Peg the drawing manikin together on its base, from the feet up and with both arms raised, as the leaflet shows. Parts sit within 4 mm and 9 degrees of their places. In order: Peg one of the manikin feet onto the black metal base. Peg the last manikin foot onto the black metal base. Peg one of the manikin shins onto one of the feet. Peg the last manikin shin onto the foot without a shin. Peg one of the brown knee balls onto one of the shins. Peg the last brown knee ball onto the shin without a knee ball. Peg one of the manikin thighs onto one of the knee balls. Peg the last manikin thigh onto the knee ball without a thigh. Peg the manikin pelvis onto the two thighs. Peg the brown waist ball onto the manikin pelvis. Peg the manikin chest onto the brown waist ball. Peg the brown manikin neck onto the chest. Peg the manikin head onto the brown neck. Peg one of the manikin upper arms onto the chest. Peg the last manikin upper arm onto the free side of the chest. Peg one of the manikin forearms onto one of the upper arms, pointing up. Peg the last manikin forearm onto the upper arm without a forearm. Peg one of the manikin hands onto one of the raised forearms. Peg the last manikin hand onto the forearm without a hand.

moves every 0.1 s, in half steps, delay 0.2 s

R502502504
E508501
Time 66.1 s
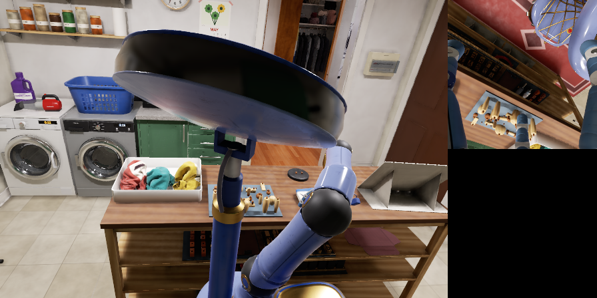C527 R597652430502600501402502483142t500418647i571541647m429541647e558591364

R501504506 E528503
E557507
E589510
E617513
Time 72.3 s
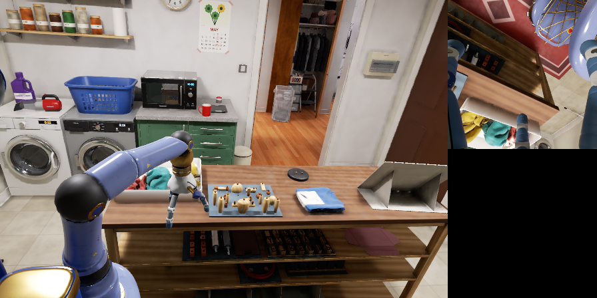C527 R474652432502600500400502490142t500418647i571541647m429541647e431591369

B506530498
B505525498
B504520498
B503515498
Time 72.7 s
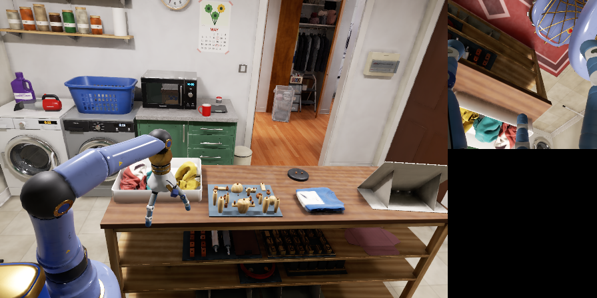C527 R459652433502600500400502491142t500418647i571541647m429541647e415591370

B502510499
hold
B500502498
B500505493
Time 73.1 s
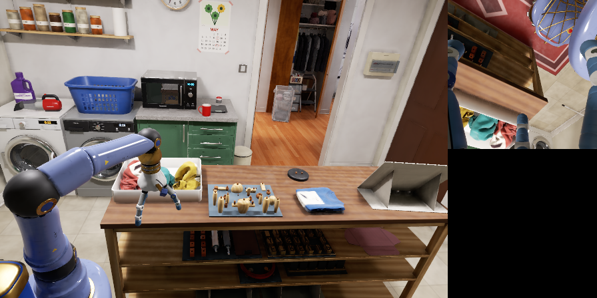C527 R452652433502600500400502492142t500418647i571541647m429541647e408591371

B500509488
B500513482
B501516476
B501520471
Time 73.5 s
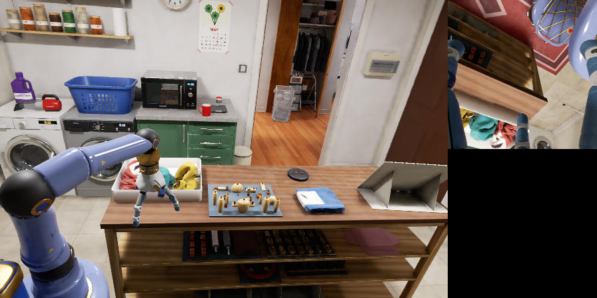C527 R451652432502600500400502494142t500418647i571541647m429541647e405591370

B501524466
B501528460
B501531456
B501535451
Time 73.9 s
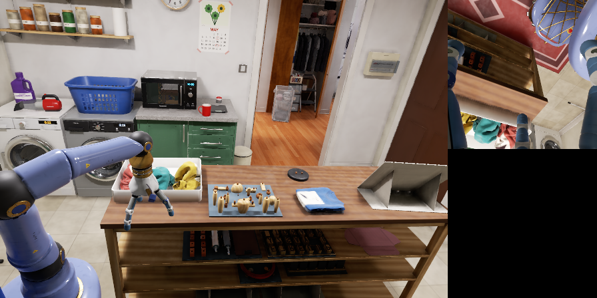C527 R447652426502600500400502503142t500418647i571541647m429541647e395591369

B502538447
B502541443
B502543440
B503545436
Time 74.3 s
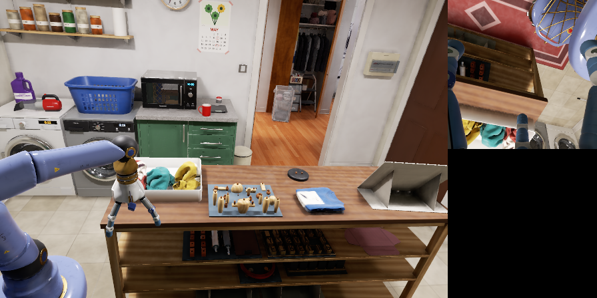C527 R437652416502600500402502518142t500418647i571541647m429541647e378591368

B503547433
B503549431
B503551429
B503552427
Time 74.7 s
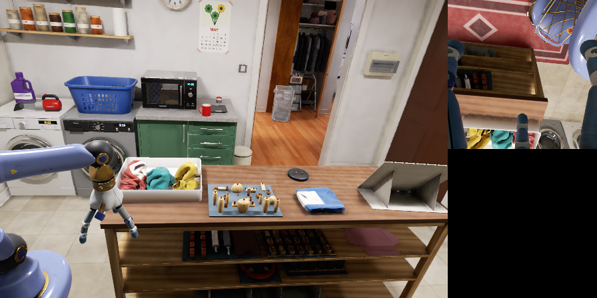C527 R424652407502600500407502537142t500418647i571541647m429541647e356591370

B505553425
B508555423
B503554425
B502554425
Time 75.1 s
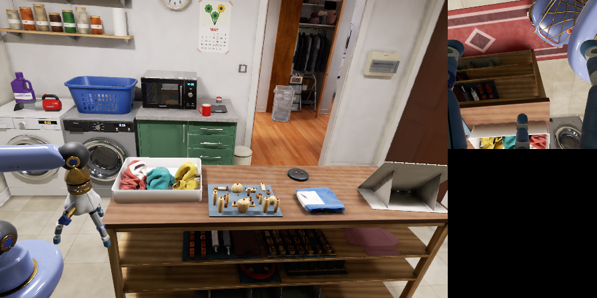C527 R409653403501600498417502556142t500418647i571541647m429541647e330592376

B503552427
B503552426
B503550428
B503549430
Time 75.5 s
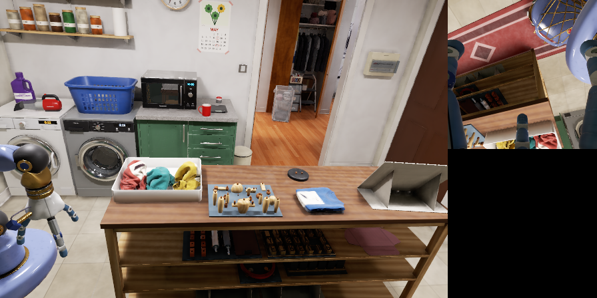C527 R386652396501600499433501574142t500418647i571541647m429541647e304593389

B503548433
B504547434
B504545437
B502542441
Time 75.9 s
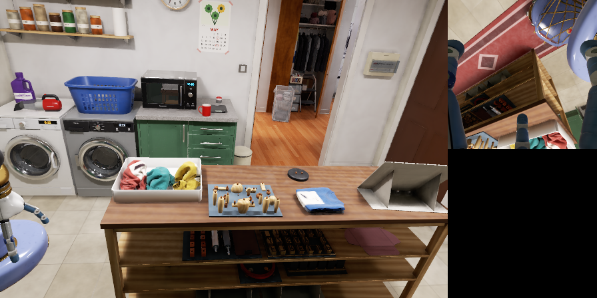C527 R364652394502600500451501587142t500418647i571541647m429541647e289591410

B501539444
B502536448
B501534453
B501531457
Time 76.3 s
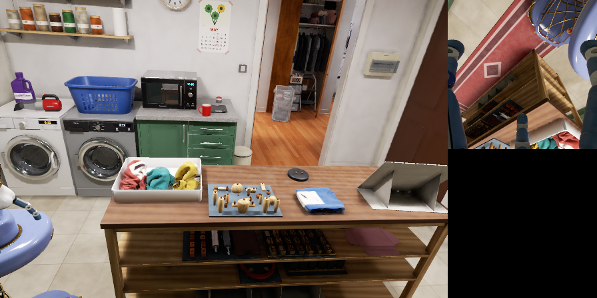C527 R351652401501600498468502595142t500418647i571541647m429541647e280591429

B501527462
B501523467
B500519472
B500516478
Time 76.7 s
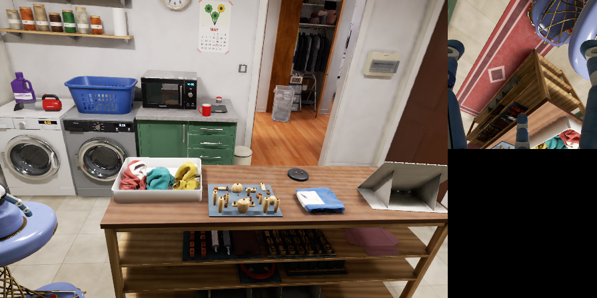C527 R341652406501600498481502598142t500418647i571541647m429541647e274591443

B500512484
B500508489
B500504495
B500502499
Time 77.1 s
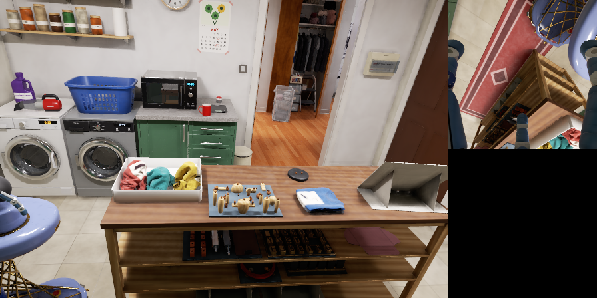C527 R335652409501600498488502599142t500418647i571541647m429541647e271591451

B500505500
B500509500
B500514500
B500519501
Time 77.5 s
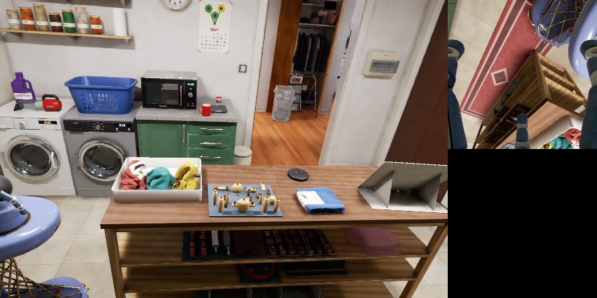C527 R335652410500600498489502599142t500418647i571541647m429541647e271591453

B500523501
B500527500
B500531500
B500534500
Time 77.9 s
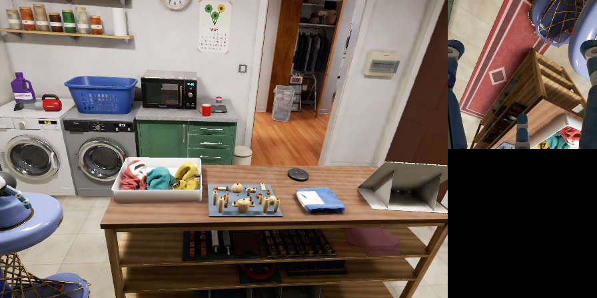C527 R334652418500600498489502599142t500418647i571541647m429541647e270591461

B500537500
B499539500
B500544501
B501548501
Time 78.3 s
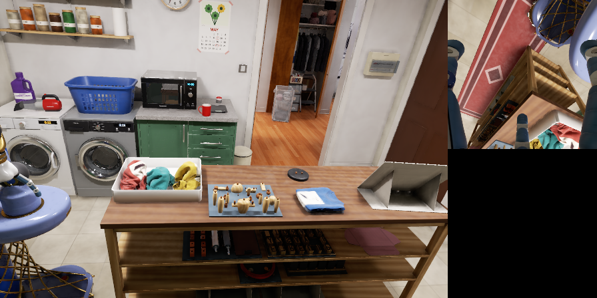C527 R332652433501600498489502599142t500418647i571541647m429541647e268591475

R507506491 B500549500
B500551500
B500552501
B500553501
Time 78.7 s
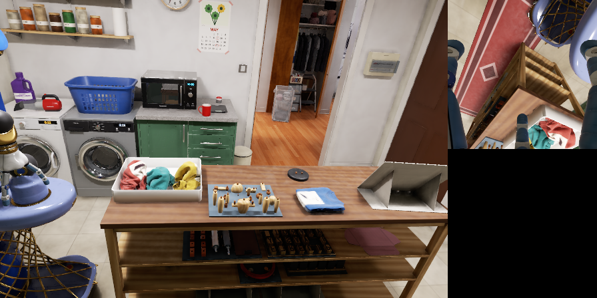C527 R329652454500600498489502599142t500418647i571541647m429541647e266591495

R509506493 B500554500
R509506495 B500554500
B500553501
B500552501
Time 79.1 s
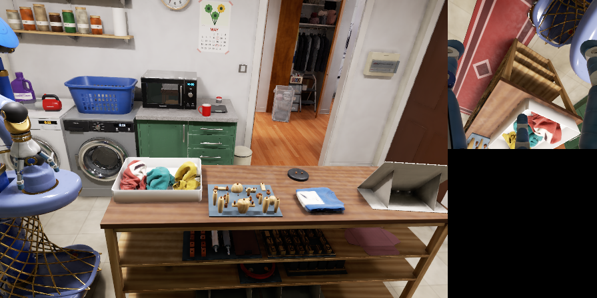C527 R327652477500600498489502599142t500418647i571541647m429541647e263591518

B500551500
B500550500
B500548500
B501544500
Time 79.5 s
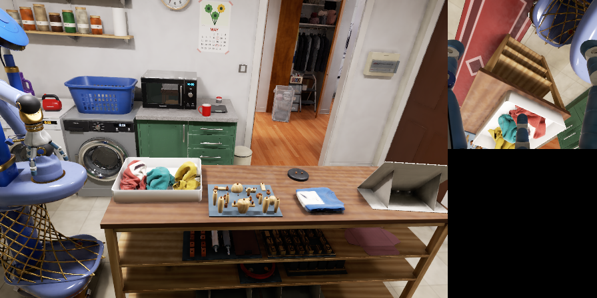C527 R324652500500600498488503599142t500418647i571541647m429541647e260591542

R474486529 B499545501
B499542501
R505502495 B500538500
B500534500
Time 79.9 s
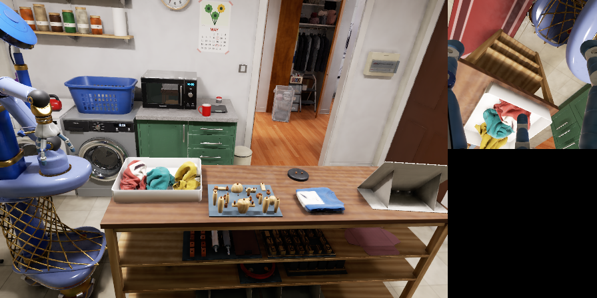C527 R321652521501600498488502599142t500418647i571541647m429541647e251593563

B500531500
B500527500
B500522501
B500518501
